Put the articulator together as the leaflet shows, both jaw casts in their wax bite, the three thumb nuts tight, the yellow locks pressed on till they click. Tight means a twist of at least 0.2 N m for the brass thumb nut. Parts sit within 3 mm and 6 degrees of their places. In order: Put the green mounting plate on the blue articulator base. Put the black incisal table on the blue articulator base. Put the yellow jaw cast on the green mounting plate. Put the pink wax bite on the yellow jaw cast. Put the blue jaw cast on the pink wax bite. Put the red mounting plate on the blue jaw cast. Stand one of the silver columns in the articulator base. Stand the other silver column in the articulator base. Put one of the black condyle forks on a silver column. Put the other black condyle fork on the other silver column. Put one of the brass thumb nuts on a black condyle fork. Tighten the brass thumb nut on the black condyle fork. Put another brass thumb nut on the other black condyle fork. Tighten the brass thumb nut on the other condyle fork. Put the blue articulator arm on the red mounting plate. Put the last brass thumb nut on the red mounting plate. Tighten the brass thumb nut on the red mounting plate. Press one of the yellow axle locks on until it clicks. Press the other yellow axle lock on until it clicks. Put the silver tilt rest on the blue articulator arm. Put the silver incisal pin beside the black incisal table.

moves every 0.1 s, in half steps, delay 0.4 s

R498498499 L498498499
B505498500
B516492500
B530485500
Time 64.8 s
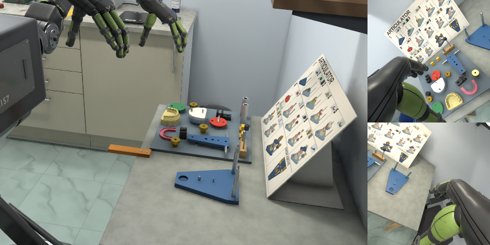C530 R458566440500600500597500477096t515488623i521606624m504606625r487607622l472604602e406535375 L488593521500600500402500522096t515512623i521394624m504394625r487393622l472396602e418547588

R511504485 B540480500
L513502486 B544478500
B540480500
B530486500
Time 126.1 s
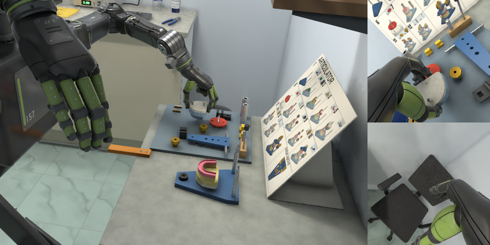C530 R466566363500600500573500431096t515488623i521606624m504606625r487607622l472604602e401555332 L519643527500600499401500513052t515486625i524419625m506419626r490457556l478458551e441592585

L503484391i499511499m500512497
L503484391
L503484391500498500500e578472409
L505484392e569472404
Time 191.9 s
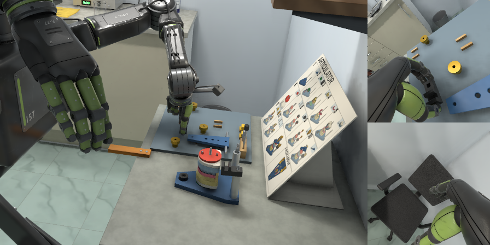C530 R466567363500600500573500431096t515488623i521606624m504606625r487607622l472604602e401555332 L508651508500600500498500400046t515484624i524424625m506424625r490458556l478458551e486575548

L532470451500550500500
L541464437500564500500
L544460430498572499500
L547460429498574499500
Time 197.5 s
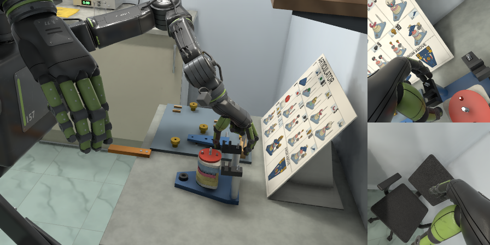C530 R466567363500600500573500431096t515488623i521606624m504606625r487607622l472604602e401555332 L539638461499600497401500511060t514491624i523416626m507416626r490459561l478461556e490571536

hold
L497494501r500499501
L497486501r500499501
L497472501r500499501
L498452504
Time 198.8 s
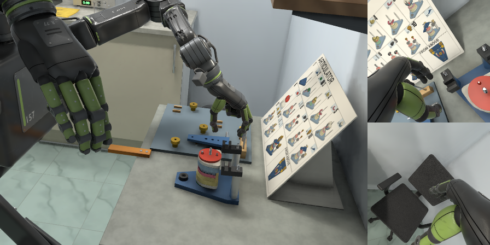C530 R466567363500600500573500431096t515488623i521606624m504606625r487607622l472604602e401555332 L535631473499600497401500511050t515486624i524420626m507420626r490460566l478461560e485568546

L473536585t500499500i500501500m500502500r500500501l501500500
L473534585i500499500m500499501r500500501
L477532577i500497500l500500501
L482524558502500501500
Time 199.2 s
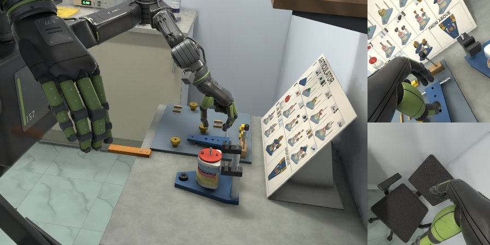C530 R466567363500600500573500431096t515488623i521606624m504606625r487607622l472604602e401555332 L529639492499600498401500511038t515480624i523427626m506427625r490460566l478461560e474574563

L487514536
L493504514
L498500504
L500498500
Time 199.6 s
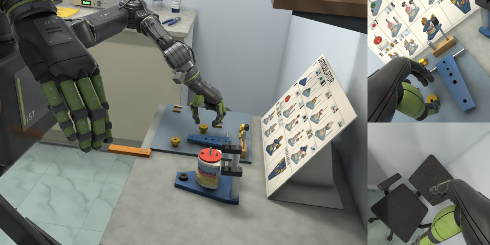C530 R466567363500600500573500431096t515488623i521606624m504606625r487607622l472604602e401555332 L524647510500600498401500511037t515479624i524428625m507428626r490460566l479461560e460583576

hold
hold
hold
hold
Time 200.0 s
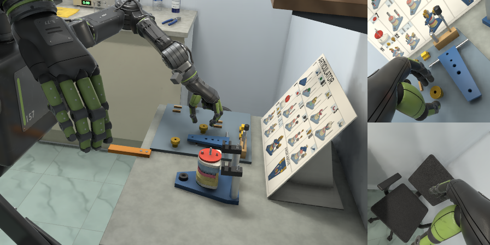C530 R466567363500600500573500431096t515488623i521606624m504606625r487607622l472604602e401555332 L523648513500600499401500511037t515480624i524427625m507427626r490460566l479461560e456586579

L499496497
hold
L498498499
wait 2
L498508499
L498520499
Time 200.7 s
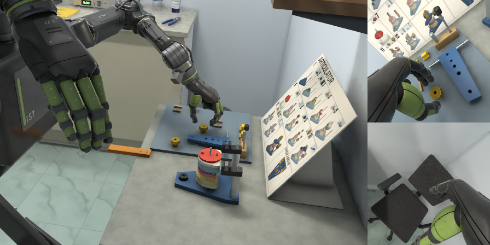C530 R466567363500600500573500431096t515488623i521606624m504606625r487607622l472604602e401555332 L523648513500600499401500511037t515480624i524427625m507427626r490460566l479461560e456585579

L500524500
L499518502
L497508501
L498502499
hold
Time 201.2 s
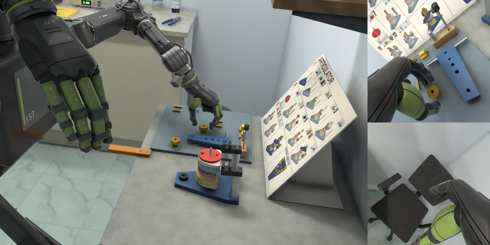C530 R466567363500600500573500431096t515488623i521606624m504606625r487607622l472604602e401555332 L523651513500600499401500511037t515480624i524427625m507427626r490460566l479461560e457586579

Lt500496500i500503500m500504500
Lt500488500i500512500m500512500
Lt500491500i500509500m500508500
Lt500495499i500502499m500502498r500500499l500500499
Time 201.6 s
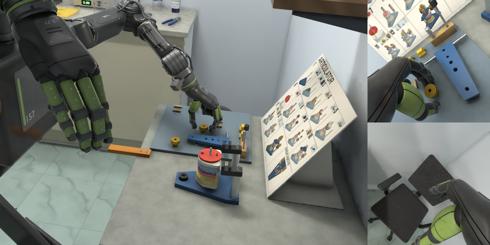C530 R466567363500600500573500431096t515488623i521606624m504606625r487607622l472604602e401555332 L523653513500600499401500511037t515480624i524427625m507427626r490460566l479461560e457587578

Lt500492498i499501499m500503498r500500497l500500498
Lt501487496i499503498m499505497l501500497
Lt501489497i499505499r500500497
Lt501488497i499507499m500508498r500500497l501499497
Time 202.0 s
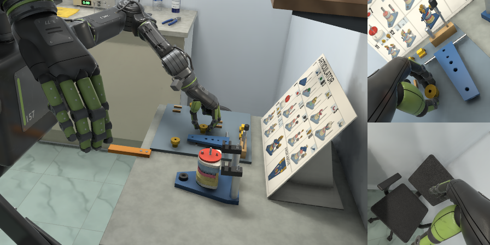C530 R466567363500600500573500431096t515488623i521606624m504606625r487607622l472604602e401555332 L523653513500600499401500511023t515473625i524435626m507435626r490460566l479461560e457586578

Lr500500497
Lt500489497r500500497l500500498
Lr500500497l500500498
hold
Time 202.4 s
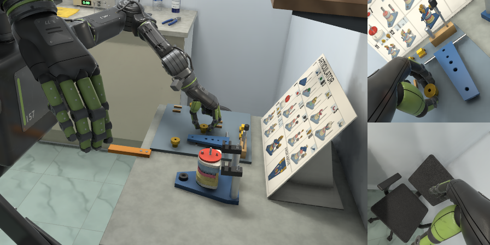C530 R466567363500600500573500431096t515488623i521606624m504606625r487607622l472604602e401555332 L523653513500600499401500511021t516470624i523434625m506434625r490460563l479461557e457586578

Lr500499498l500499498
L497494501
L497490501
L498484499r500499499l500499499
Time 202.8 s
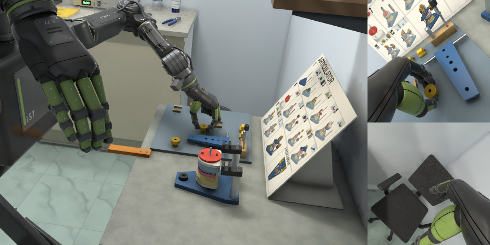C530 R466567363500600500573500431096t515488623i521606624m504606625r487607622l472604602e401555332 L523653513500600499401500511021t515471624i523435625m507435625r490460559l479460553e457586578

L498478499
L498478499
L498482499r499499499
L500488500
hold
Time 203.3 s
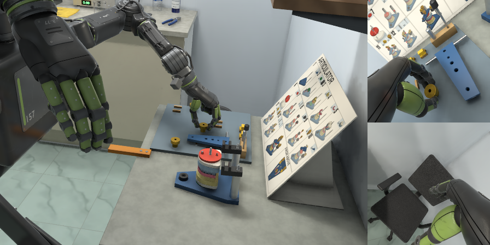C530 R466567363500600500573500431096t515488623i521606624m504606625r487607622l472604602e401555332 L523652513500600499401500511021t515471624i523435625m507435625r490459557l478459552e457586579

hold
L497476496
L499452488500496500500
L505436467500486500500
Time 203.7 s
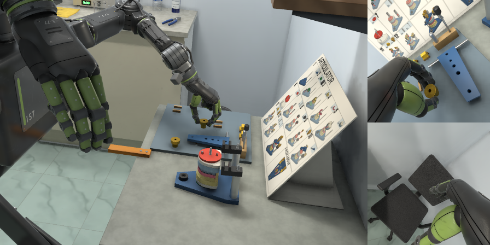C530 R466567363500600500573500431096t515488623i521606624m504606625r487607622l472604602e401555332 L523648513500600499401500511021t515471624i523435625m507435625r490458556l478458551e456586579

L511430443500474500500
L515440421500464500500
L517456407500458500500e592436404
L518470400500456500500
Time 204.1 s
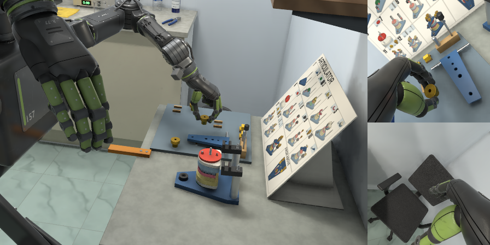C530 R466567363500600500573500431096t515488623i521606624m504606625r487607622l472604602e401555332 L524643512500600499400500510021t515471624i523435625m507435625r490458556l478458551e457585579

L521474399501454498500
L519478398500454500500
L518478400500456500500
L518478400499456497500e541480362
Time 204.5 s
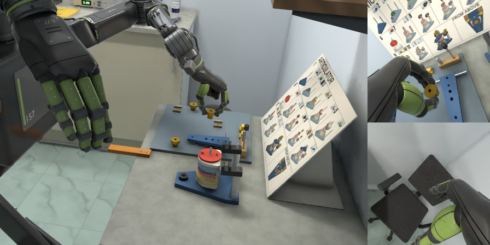C530 R466567363500600500573500431096t515488623i521606624m504606625r487607622l472604602e401555332 L527631496500600498401500484021t515471624i523435625m507435625r490458556l478458551e473573564

L516478399498454499500e529488359
L518478400500454500500e516498357
L518480400498456499500e506508357
L517490407498458499500e494518362
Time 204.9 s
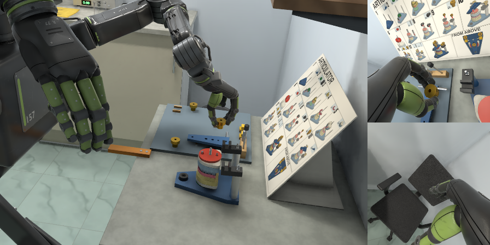C530 R466567363500600500573500431096t515488623i521606624m504606625r487607622l472604602e401555332 L532627474500600499413500451021t515471624i523435625m507435625r490458556l478458551e489566535

L518498415499460497500e485534367
L511514439499470497500e488548399
L505528465498484499500e495550440
L503524488498492499500
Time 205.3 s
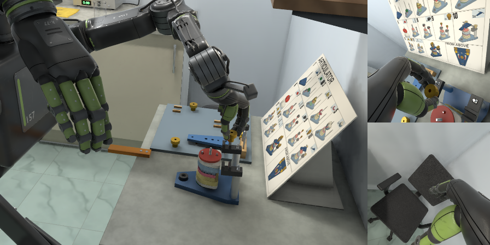C530 R466567363500600500573500431096t515488623i521606624m504606625r487607622l472604602e401555332 L537623451501600499435500424021t515471624i523435625m507435625r490458556l478458551e493565504

hold
hold
hold
L499498502
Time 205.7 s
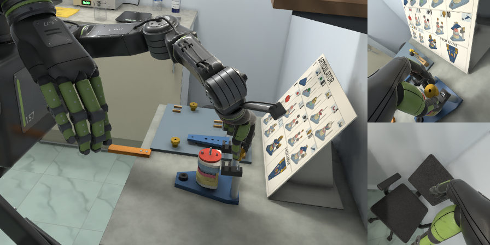C530 R466567362500600500573500431096t515488623i521606624m504606625r487607622l472604602e401555332 L540626436501600499454500411021t515471624i523435625m507435625r490458556l478458551e491574482

hold
hold
L500498504
hold
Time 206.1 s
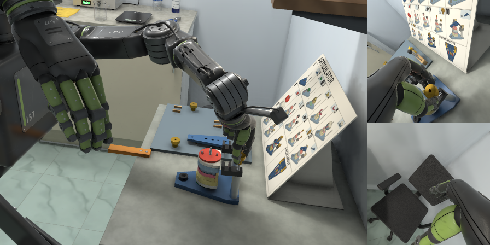C530 R466567363500600500573500431096t515488623i521606624m504606625r487607622l472604602e401555332 L540627436501600499455499411021t515471624i523435625m507435625r490458556l478458551e491576481

hold
L498498504
hold
hold
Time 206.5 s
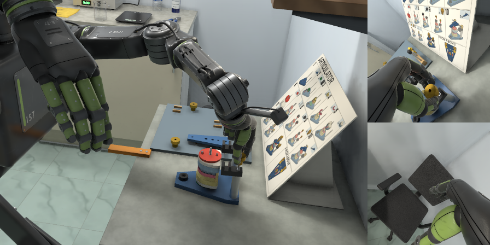C530 R466567363500600500573500431096t515488623i521606624m504606625r487607622l472604602e401555332 L540627436502600499455499411021t515471624i523435625m507435625r490458556l478458551e491576481

L498500504
L498502504
L496504503
L496504503
L498504504
L498504504
L498506504
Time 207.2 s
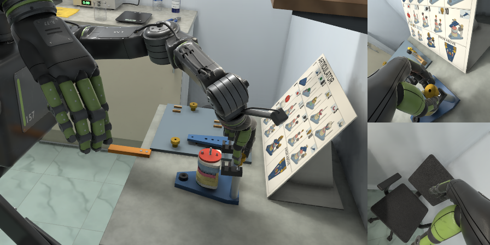C530 R466567363500600500573500431096t515488623i521606624m504606625r487607622l472604602e401555332 L540628436502600499455499411021t515471624i523435625m507435625r490458556l478458551e491576481

L498508504
L498506504
L499504502
hold
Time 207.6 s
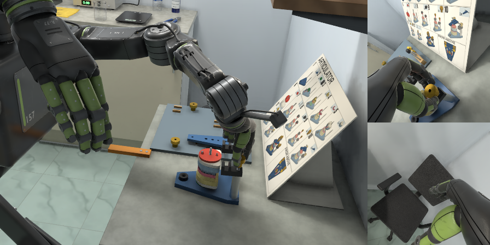C530 R466567363500600500573500431096t515488623i521606624m504606625r487607622l472604602e401555332 L540630436502600499455499411021t515471624i523435625m507435625r490458556l478458551e491577481

hold
hold
L496500503502516501500
L498498504502536501500
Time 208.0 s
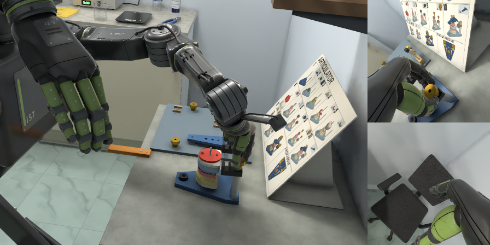C530 R466567363500600500573500431096t515488623i521606624m504606625r487607622l472604602e401555332 L540631436502600499455500411021t515471624i523435625m507435625r490458556l478458551e491578481

L498498504500564500500
L498500504500588500500
L500500504500598500500e518500599
L500500504501600498500
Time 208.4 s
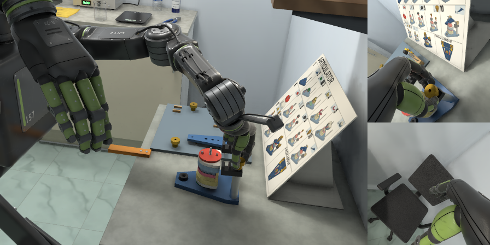C530 R466567363500600500573500431096t515488623i521606624m504606625r487607622l472604602e401555332 L540631436501600500447500415021t516471624i523435625m507435625r490458556l478458551e492577482

L501500503501600498500t499487497i500505498m499505498r500499499
L501500503500600500500e500510589
L501500503500602500500
L501500503501600498500
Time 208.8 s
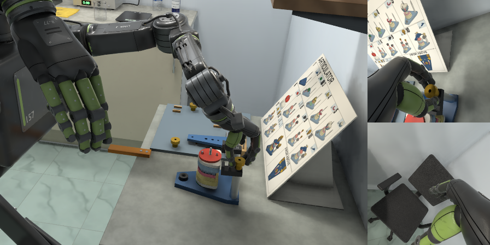C530 R466567363500600500573500431096t515488623i521606624m504606625r487607622l472604602e401555332 L540631436501600499406501466021t516471624i523435625m507436625r490458556l478458551e495575500

L501500503501592498500
L501500503500584500500e497522530
L502500501500580500500
L502500501500578500500
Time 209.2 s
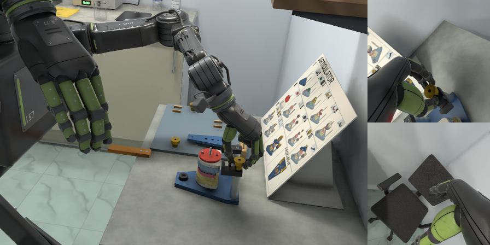C530 R466567363500600500573500431096t515488623i521606624m504606625r487607622l472604602e401555332 L540631436501600500409501541021t515471624i524435625m506435625r490457556l478458551e496578519

L502500501499578502500
L500498500500584500500e511556459
L500498500500590500500e510554432
L498500499499578502500
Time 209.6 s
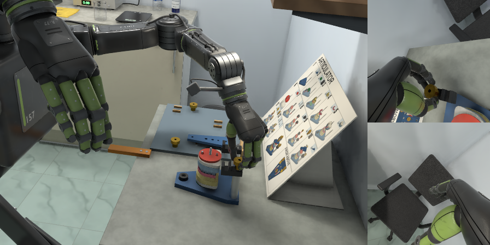C530 R466567363500600500573500431096t515488623i521606624m504606625r487607622l472604602e401556332 L540631437502600500452501588021t515471624i524435625m506435625r490457556l478458551e495583526

L498500499499558502500t499489497i499505499
L496498498499538502500t499495499i500502500m500502500
L496498498500520500500t500501500i500499500m500499500
L497500501500506500500t500502500i500497500m500497500
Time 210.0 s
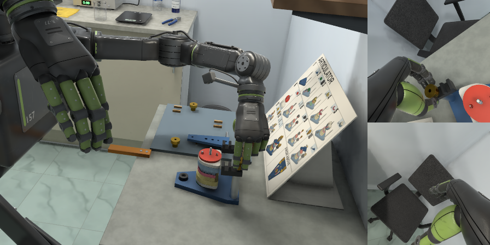C530 R466566363500600500573500431096t515488623i521606624m504606625r487607622l472604602e401556332 L540631437502600500513500599021t515471624i524435625m506435625r490457556l478458551e497593518

L497500501499496502500t500502500i500496500m500496500
L497498501499480502500i500498500
L497498501499464502500i500501500
L498498504499442502500i500501500
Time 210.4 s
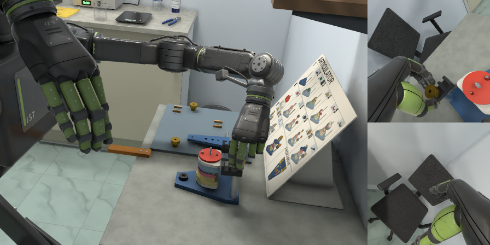C530 R466567363500600500573500431096t515488623i521606624m504606625r487607622l472604602e401555332 L540631437503600499537500593024t516473625i524434625m506435625r490457556l478458551e498594509

L498498504500422500500e493494567
L498498504500416500500
L499498502497416501500t500501500i500499500r500501504l501502502
L497500501497416501500l501503503
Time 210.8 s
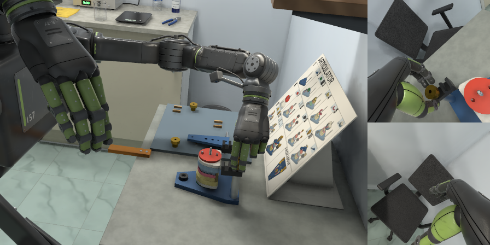C530 R466567363500600500573500431096t515488623i521606624m504606625r487607622l472604602e401555332 L540631436502600499517501599029t515475625i524432625m506431626r490457556l478458551e498595513

L497496501497416501500i500499500r500502507l500502505
L499498502497414501500
L499498502497410501500r500499503l501500503
L499496502499404502500r500500502l501500502
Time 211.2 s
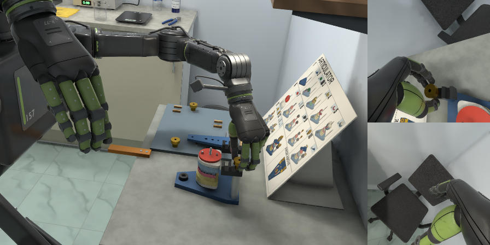C530 R466567363500600500573500431096t515488623i521606624m504606625r487607622l472604602e401555332 L540632437502600500455501589029t515475625i524432625m506431626r490458558l479460552e496592525

L497498501499400502500r500500502
L497498501500400500500l500500502e504482416
L497498501500400500500r500501501
L497496501499400502500
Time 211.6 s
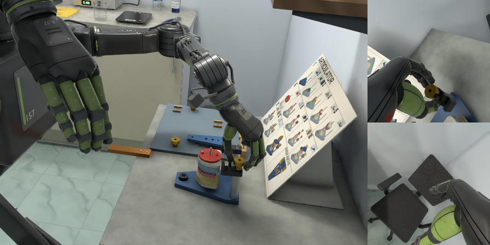C530 R466567363500600500573500431096t515488623i521606624m504606625r487607622l472604602e401555332 L540631437501600499410501543030t515476625i524431625m506431626r490459563l479461557e496588523

L496498503499400502500e489496402
L496500503501402503500e478474401
L496496503499420502500e477466412
L495494502500442500500t500496500i500502501m501504500
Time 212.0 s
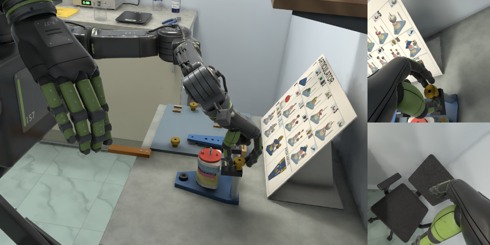C530 R466567363500600500573500431096t515488623i521606624m504606625r487607622l472604602e401556332 L540631436502600498405501469030t515476625i524431625m506431626r490460566l479461559e497585507

L496496503500464500500t500494500i500504501m501506500
L496500503499482502500i500505500
Lt500498499i500502499m500502499
Lt500493498i499503499m499503498r500500499l500499499
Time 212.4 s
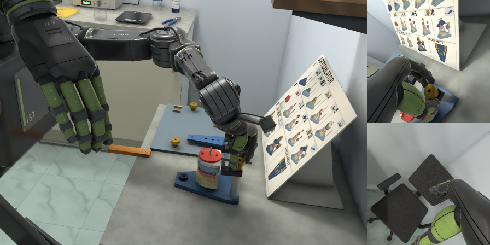C530 R466567362500600500573500431096t515488623i521606624m504606625r487607622l472604602e401555332 L540631436502600499444500417029t515476625i524431625m506431626r490460566l479461559e494581487

L497498501500500500500t501488496i499505498m499505497r500500497l501500497
Lt501487496i499506498l501499497
L498498504t501492498i499504499r500500497
L498496504500512500500r500500497l501500498
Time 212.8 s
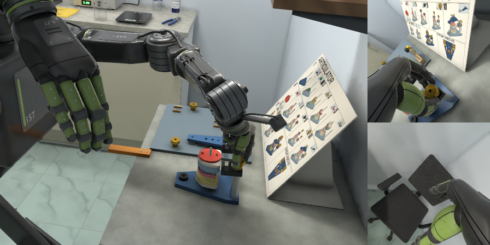C530 R466567363500600500573500431096t515488623i521606624m504606625r487607622l472604602e402555332 L540631437501600499455499411023t515473625i524434626m507435626r490460566l479461559e492581482

L500494504500530500500i499505499l500500498
L500496504500558500500t500492498m500504499r500500497l500500498
L500496504501584498500e517478581
L500496504501598498500t500489497m500505498r500499497l500499498
